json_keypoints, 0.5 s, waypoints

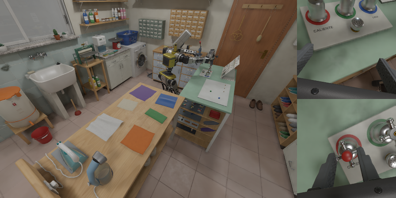R 593 -312 980, 5 -25 -97, -98 -21 0, 36. L 519 -142 952, -11 -77 -63, -99 14 0, 110. Base. Camera -1332 -1322 1797, 44 64 -63, 83 -56 1
{"right": {"points": [586.9, -282.2, 1095.6, 620.6, -306.6, 979.6, 566.0, -318.3, 979.6]}, "left": {"points": [532.6, -49.6, 1027.2, 454.9, -132.4, 951.6, 583.5, -151.2, 951.6]}, "base": [0.0, 0.0, 0.000]}

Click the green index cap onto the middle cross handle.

{"right": {"points": [529.2, -321.9, 1123.9, 562.8, -347.2, 1008.1, 508.0, -357.7, 1007.9]}, "left": {"points": [532.6, -49.6, 1027.3, 454.8, -132.4, 951.6, 583.5, -151.2, 951.7]}, "base": [-0.1, 0.0, 0.000]}
